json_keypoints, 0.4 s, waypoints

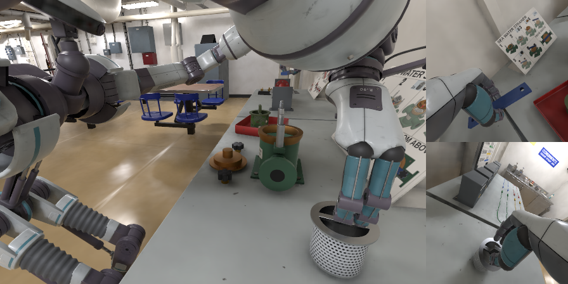R 751 -292 122, 0 0 -100, -37 -93 0, 34, tips 21 31 153, 29 85 155, 6 85 155. L 861 516 242, 0 0 -100, -88 47 0, 23, tips 22 -36 153, 31 -79 154, 6 -80 155. Camera 574 -556 323, -8 92 -38, 100 7 -4
{"right": {"points": [751.6, -292.0, 241.8, 761.1, -266.6, 121.8, 741.4, -316.6, 121.7], "thumb": [21.2, 31.2, 153.1], "index": [29.4, 85.5, 154.8], "middle": [5.7, 85.1, 154.5]}, "left": {"points": [860.5, 515.5, 362.2, 842.2, 526.0, 242.2, 879.7, 505.9, 242.3], "thumb": [21.9, -36.3, 152.9], "index": [30.6, -79.1, 154.4], "middle": [6.2, -79.6, 154.9]}}

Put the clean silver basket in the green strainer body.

{"right": {"points": [750.8, -291.2, 228.4, 760.7, -265.4, 108.5, 740.8, -315.9, 108.3], "thumb": [21.3, 30.6, 153.1], "middle": [5.7, 85.5, 154.3]}, "left": {"points": [859.4, 515.2, 364.8, 847.8, 522.2, 244.8, 872.1, 509.2, 244.9], "thumb": [23.3, -56.2, 146.9], "index": [30.1, -67.2, 150.9], "middle": [6.4, -72.2, 152.3]}}
